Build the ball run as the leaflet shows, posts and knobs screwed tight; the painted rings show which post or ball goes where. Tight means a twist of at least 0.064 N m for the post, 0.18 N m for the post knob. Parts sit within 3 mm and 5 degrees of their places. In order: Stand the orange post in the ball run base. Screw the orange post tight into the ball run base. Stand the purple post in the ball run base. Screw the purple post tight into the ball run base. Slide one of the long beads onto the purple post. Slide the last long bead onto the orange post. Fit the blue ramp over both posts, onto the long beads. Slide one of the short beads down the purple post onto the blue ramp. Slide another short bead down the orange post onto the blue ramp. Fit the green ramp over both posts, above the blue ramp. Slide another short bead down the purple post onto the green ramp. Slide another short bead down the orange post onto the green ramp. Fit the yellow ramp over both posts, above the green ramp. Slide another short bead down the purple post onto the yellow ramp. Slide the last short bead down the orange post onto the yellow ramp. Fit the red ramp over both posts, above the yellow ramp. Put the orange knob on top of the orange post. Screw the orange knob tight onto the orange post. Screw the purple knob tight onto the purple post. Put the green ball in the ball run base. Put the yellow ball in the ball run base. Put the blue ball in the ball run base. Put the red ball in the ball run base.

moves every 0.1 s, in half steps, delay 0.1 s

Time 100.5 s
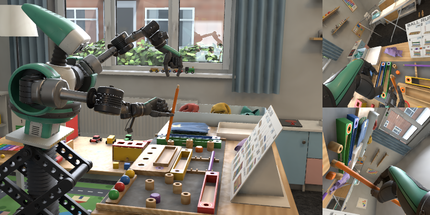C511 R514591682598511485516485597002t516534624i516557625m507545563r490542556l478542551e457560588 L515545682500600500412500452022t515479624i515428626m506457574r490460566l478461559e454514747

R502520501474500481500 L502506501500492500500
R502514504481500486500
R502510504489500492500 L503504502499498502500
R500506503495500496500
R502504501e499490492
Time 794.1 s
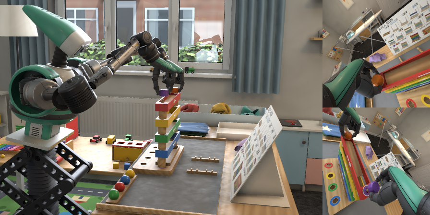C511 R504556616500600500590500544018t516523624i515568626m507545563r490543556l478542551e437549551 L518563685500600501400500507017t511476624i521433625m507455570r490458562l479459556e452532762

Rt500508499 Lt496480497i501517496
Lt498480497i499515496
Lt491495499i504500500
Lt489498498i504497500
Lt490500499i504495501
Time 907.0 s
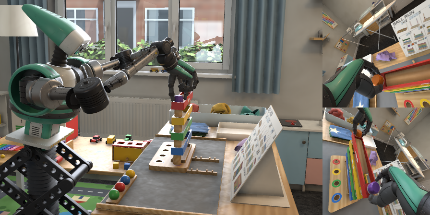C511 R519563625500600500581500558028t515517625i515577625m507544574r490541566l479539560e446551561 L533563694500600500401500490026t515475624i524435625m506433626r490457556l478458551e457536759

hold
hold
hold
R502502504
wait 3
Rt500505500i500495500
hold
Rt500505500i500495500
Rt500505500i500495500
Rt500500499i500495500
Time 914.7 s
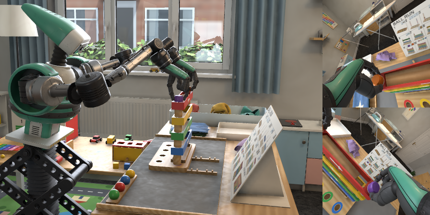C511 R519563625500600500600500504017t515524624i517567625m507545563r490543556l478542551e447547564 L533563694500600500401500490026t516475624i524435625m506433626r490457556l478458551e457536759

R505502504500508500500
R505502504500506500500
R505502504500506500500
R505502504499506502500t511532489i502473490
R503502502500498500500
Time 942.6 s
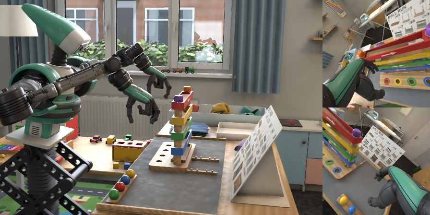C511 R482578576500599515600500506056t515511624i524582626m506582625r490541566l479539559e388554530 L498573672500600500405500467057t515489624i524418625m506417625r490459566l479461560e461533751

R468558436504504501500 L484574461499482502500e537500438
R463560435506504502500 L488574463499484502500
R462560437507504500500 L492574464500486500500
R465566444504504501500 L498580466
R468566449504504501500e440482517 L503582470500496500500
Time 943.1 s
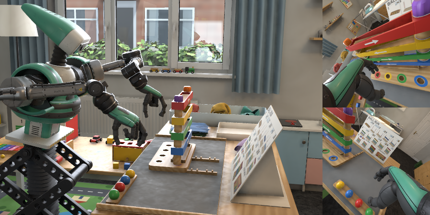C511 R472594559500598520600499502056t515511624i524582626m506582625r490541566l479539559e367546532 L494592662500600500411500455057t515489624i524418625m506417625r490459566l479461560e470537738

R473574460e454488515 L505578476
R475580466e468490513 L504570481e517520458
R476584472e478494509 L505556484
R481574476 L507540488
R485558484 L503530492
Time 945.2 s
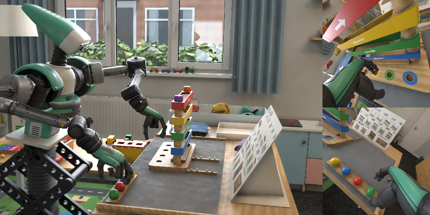C511 R464619549500598521600500501056t515511624i524582626m506582625r490541566l479539559e361545534 L495610656500600500411500455057t523485625i524412625m506415626r490460567l479461560e474544729

Lt539434462i502455478m498445485r492431549l489463544
Lt499431454i501467478m498454480r493401515l485426527
Lt484454469r496423489l484428501
Lt490482486i500495495m500491493l489459486
Lt499501501i497507507m500503502r500494495l498489492
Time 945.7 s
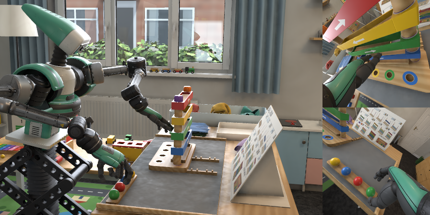C511 R464619549500598521600500501056t515511624i524582626m506582625r490541566l479539559e361545534 L495610656500600500411500455030t563401577i526359600m505354609r483368609l464395599e474544729

Lt500515510i491536524m499536517r501520512l500504503
Lt489527514i491567528m500585505r503566514l504535513
Lt477538509i495579515m501592469r506592481l512569496
Lt466542495i499553502m502559451r506570449l514567468
Lt475529493i501524497m501519467r503530456l504538460
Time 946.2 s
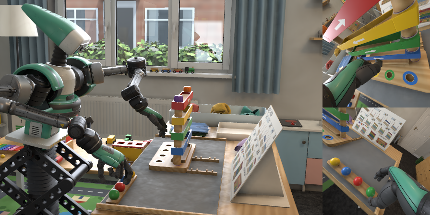C511 R464619549500598521600500501056t515511624i524582626m506582625r490541566l479539559e361545534 L495610656500600500411500455000t543431589i516435628m505449599r488447603l473440598e474544729

Lt485518496i500506499l505509475
Lt495506498i500503499m501501495r500500494l503500490
Rt500503500i500498500m500498500 Lt497503498i500506498r500500495l502500495
R502504504i500499500m500499500 L504506501l501500497
R502506504t501508500i500496500m500496500r500500498l500500498 L507512500i500499500m500500499
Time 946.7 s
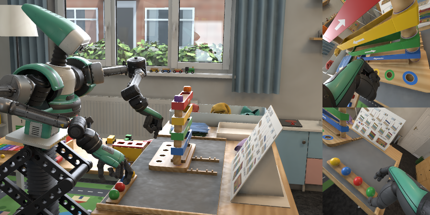C511 R464619549500598521600500501055t515512624i524582626m506582625r490541566l479539559e361545534 L495610656500600500411500455000t522455582i517451625m506456575r490460567l477461561e474544729

R503510502t501500500i500500499m500499500r500500501l499500500 L511520498i500498501
R504514501t500504500i500497500m500497500r500499500l500501500 L516526499i500498501
R503520502t500499500i500499500m500499500r500500501l500500501 L518530499
R503524502 L518530499
R502528501 L520530500
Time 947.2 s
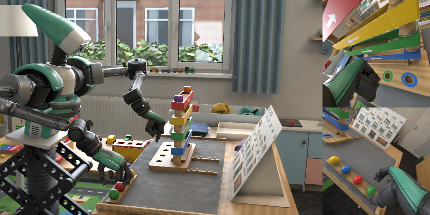C511 R463621548500598521600500501047t515517624i524578625m506578625r490540566l479539559e362545534 L498615655500600500411500455000t521456581i517452625m506456575r490460566l478461560e474547728

R502530501 L519530502
R503528500 L519530502
R504524501499500502500 L514530501
R503520502 L513532500
R503516502 L512530501e504506481
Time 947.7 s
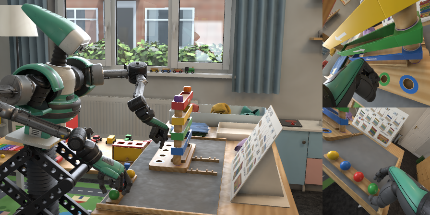C511 R463628548500598521600500502048t515516624i524578625m506578625r490540566l478539559e364546533 L502622655500600500411500455000t521456581i517452625m506456575r490460566l478461560e475551727

R503512502 L509524502
R502508504 L506514499
L504508501
R504502505
R504502505
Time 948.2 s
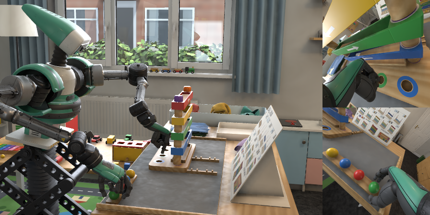C511 R463631547499598521600500501048t515516624i524578625m506578625r490540566l478539559e365547533 L503627654500600500411500455000t521456581i517452625m506456575r490460566l478461560e475552725

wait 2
Rt500505500i500495500m500495500
hold
Ri500495500m500495500
Rt500504500i500495500m500495500
Ri500495500m500495500
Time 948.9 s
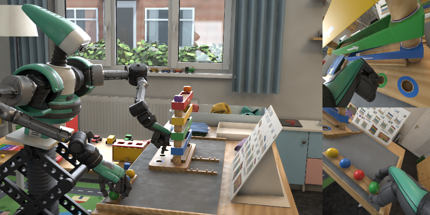C511 R463631548499598521600500501038t515520624i524573625m506574625r490540566l478539559e365547533 L504627654500600500411500455000t521456581i517452625m506456575r490460566l478461560e475552725

Rt500504500i500495500m500495500
Rt500499500i500495500m500495500
Ri500499500m500495500
Rt500505499i499498499m500499499
Rt501511498i499497499m500498498r500500497l500500498
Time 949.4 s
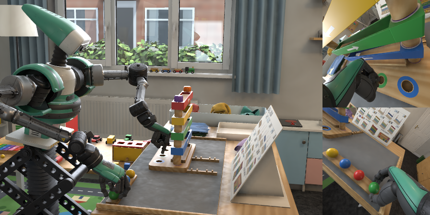C511 R464631548500598521600500501032t515520625i524568626m506567626r490540566l478539559e365547533 L504627654500600500411500455000t521456581i517452625m506456575r490460566l478461560e475552725

Rt500510498l501500497
Rt500508499i500496499r500500497
Rr500500497l501501497
Rm500496499 L502504501
Rr500500497l500500498 L500506500
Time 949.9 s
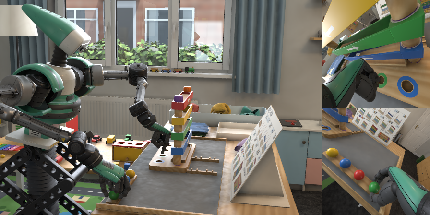C511 R463631548499598521600500501031t515523624i524568625m506568625r490540562l479539556e365547533 L504627654500600500411500455000t521456581i517452625m506456575r490460566l478461560e475552725

Rt501508498r500501497l500500498 L500508500
Ri499496499l500500498 L501510498
Rt501509498r500501498l500501498 L503512500
Ri499495499r500501498 L503512500
L503512500
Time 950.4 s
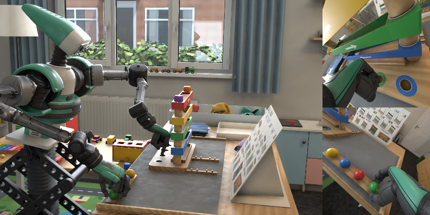C511 R463631548499598521600500501030t515523624i524568625m506568625r490541558l479540552e365547533 L503629654500600500411500455000t521456581i517452625m506456575r490460566l478461560e475553725

Rl500501499 L503512500
Rr499501499 L503510500
L502510501
L502510501
L502502501
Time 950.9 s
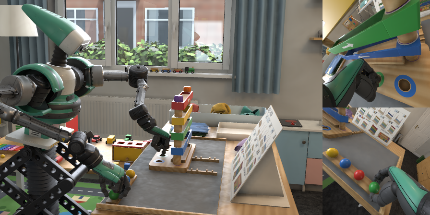C511 R463631548499598521600500501030t515523624i524568625m506568625r490542556l478542551e365547533 L504631654500600500411500455000t521456581i518452625m506456575r490460566l478461560e475554724

hold
hold
hold
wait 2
L500492503
L499480504499502502500
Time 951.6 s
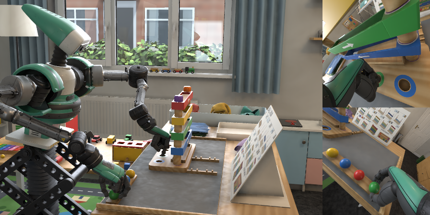C511 R463631548499598521600500501030t515523624i524568625m506568625r490542556l478542551e365547533 L503631653500600500411500455000t521456581i517452625m506456575r490460566l478461560e475554724

L497464508
L497454518499504502500
L495458544494510501500
L494472568492516501500e475474581
L492482581492518501500e462478594
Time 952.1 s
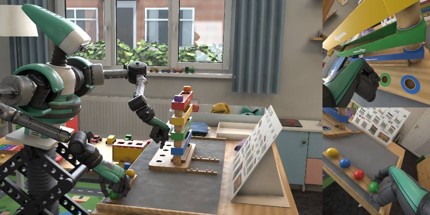C511 R464631547499598521600500501030t515523624i524568625m506568625r490542556l478542551e365547533 L502621657499600498409499458000t521456581i517452625m506456575r490460566l478461560e473550732

L492484584492518501500e451486596
L492482581490518503500
L494484578490520503500
L501486576490522503500
L511488576489524502500
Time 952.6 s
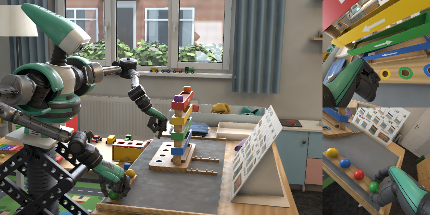C511 R463631547499598521600500501030t515523624i524568625m506568625r490542556l478542551e366547533 L499616678497599490403495475000t521456581i517452625m506456575r490460566l478461560e458547760

L518492573486526502500
L525494571486528502500
L529496569486530502500
L533496567486532502500
L533498567486532502500
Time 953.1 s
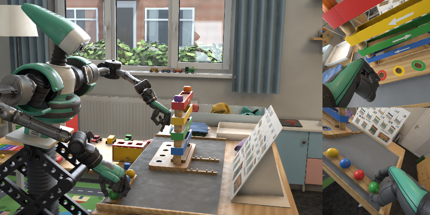C511 R463631548499598521600500501030t515523624i524568625m506568625r490542556l478542551e365547533 L504612698491597479400492503000t521456581i517452625m506456575r490460566l478461560e432552779

L533498567486530502500
L531500568486530502500
Rt502509499r500501499 L531500566486530502500
L534500558486530502500
L541504543486528502500
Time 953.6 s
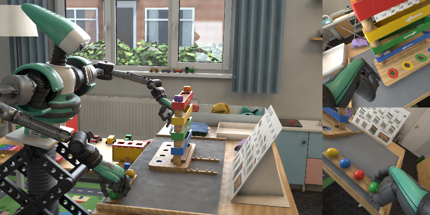C511 R463631548499598521600500501030t515523624i524568625m506568625r490543556l478542551e366547533 L511611713483594471404492528000t521456581i517452625m506456575r490460566l478461560e427553782

L557514517487526500500
L572522494489522502500e575490466
L579526481492520501500
L582524481492518501500
L579528481492518501500
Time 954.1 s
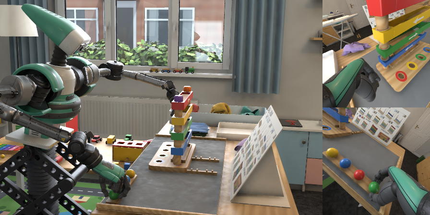C511 R464631548499598521600500501030t516523624i524568625m506568625r490543556l478542551e365547533 L528614715474590465414495551000t521456581i517452625m506456575r490460566l478461560e447553771

L579530481490518500500
L578526483491518498500
L572524487493516500500
Rt500509498 L557518490496510499500
L539516494497506500500
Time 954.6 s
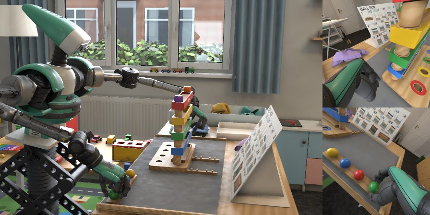C511 R464631548499598521600500501030t516523624i524568625m506568625r490543556l478542551e365547533 L546620709467587463424499565000t521456581i517452625m506456575r490460566l478461560e466563748

hold
L512506504
hold
hold
hold
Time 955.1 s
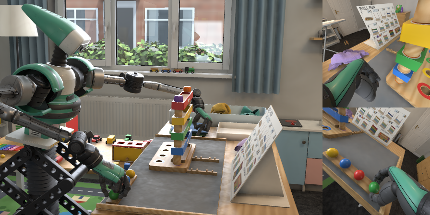C511 R464631548499598521600500501030t516523624i524568625m506568625r490543556l478542551e365547533 L548621709467587463425500566000t521456581i517452625m506456575r490460566l478461560e468564744

hold
hold
L509506504
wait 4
Lt500500507i499492502
Lt498508529i497473504
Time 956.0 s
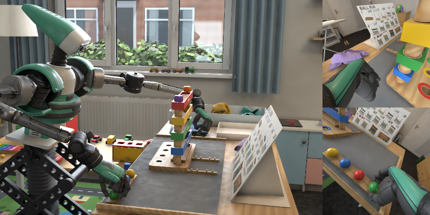C511 R464631548499598521600500501030t516523624i524568625m506568625r490543556l478542551e365547533 L549621709467587463425500566000t521456581i517451625m506456575r490460566l478461560e469564743

Lt496533542i498460503
Lt495551533i499455497l501500500
Lt496544514i500468495
Lt498526499
Lt499511498
